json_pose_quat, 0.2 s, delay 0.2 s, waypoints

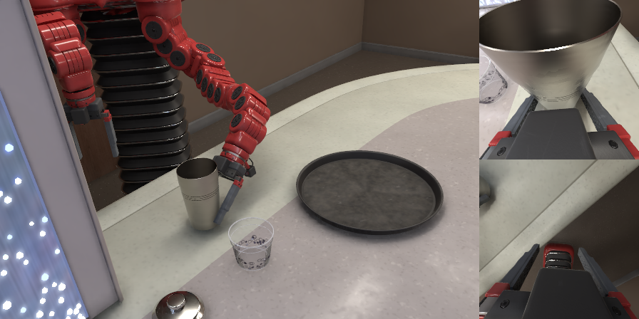R 629 46 148, 0 0 -100, 0 -100 0, 80. L 748 307 29, 61 -51 -61, -65 -76 -2, 77. Camera 1526 415 626, -86 -2 -51, 2 100 -7
{"right": {"position": [0.629, 0.046, 0.148], "rotation": [0.001, 1.000, 0.000, -0.002], "gripper": 0.080}, "left": {"position": [0.748, 0.307, 0.029], "rotation": [0.145, 0.840, -0.312, 0.419], "gripper": 0.077}}

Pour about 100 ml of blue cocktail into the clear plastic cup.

{"right": {"position": [0.629, 0.046, 0.149], "rotation": [0.000, 1.000, 0.000, -0.001]}, "left": {"position": [0.763, 0.359, 0.093], "rotation": [0.015, 0.844, -0.298, 0.446], "gripper": 0.067}}
